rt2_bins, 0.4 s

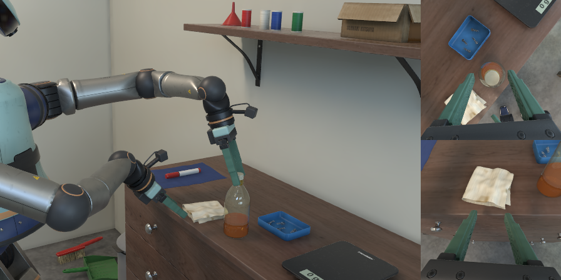R 427 234 40, 47 55 -69, 67 -73 -11, 50. L 592 205 161, 33 -3 -94, -4 -100 1, 60. Camera 727 -935 581, -17 95 -28, 98 19 3

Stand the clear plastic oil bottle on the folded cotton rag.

0 128 128 128 128 128 128 97 128 128 127 128 128 128 191
